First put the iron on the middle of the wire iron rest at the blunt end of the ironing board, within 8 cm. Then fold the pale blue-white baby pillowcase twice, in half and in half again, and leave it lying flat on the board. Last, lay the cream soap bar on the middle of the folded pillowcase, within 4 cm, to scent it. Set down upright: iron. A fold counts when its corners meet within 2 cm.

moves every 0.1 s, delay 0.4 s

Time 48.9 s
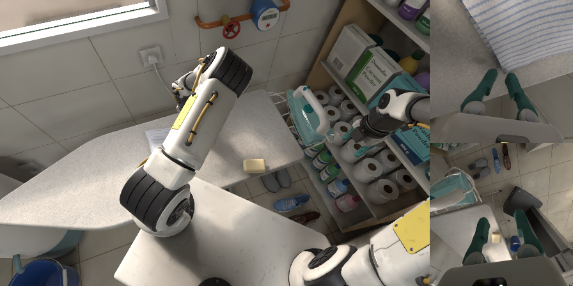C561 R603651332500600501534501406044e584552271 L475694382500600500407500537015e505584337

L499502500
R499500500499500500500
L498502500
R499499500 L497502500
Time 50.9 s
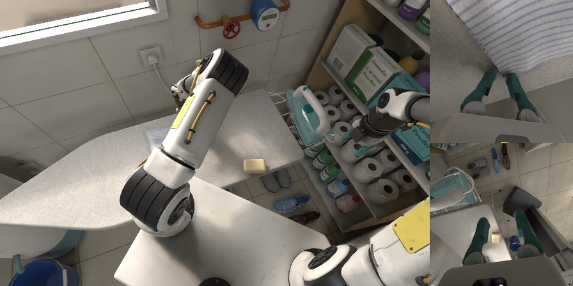C561 R603651332500600500534500406044e584553271 L474697382500600500407500537018e503586338

L500484499
hold
L500498500
L500499500
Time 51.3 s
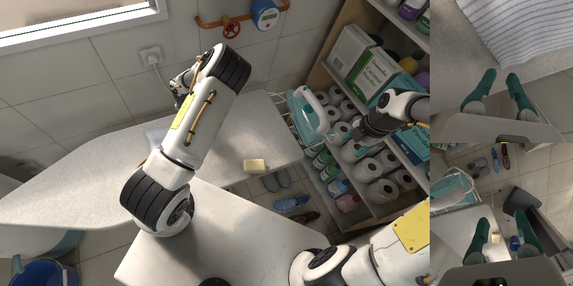C561 R603651332500600500534500406044e584553271 L474689382500600500407500537018e504582336

hold
L506499493500503500505
L517497484500509500500
L529496476500515500511e515487482
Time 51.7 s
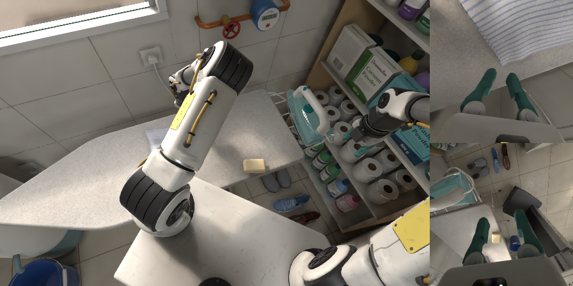C561 R603651332500600500534500406044e584553271 L474686382500600500407500537018e504579335

L535495471500519500500e517485478
L537496468500520500507
L538496467500521500500
L537496468499521500506
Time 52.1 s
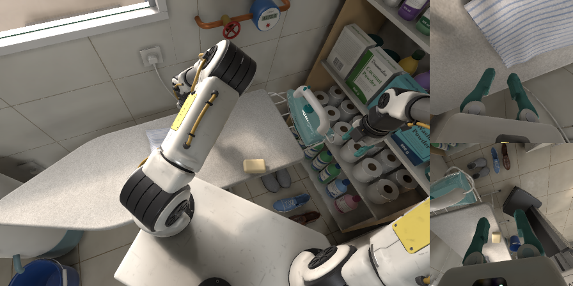C562 R603651332500600500534500406044e585553271 L478686379500600500410500543029e506578333

L537495469499520500500
L537496469499520500506
L538496468500520500500
L537496468500520500507
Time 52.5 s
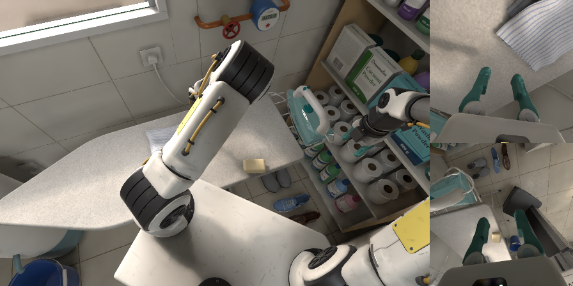C561 R603651332500600500534500406044e584553271 L492684368500600501424499565040e511571324

L537495468500521500500
L537495468499521500506
L538495469499521499500
L537496469500520499506
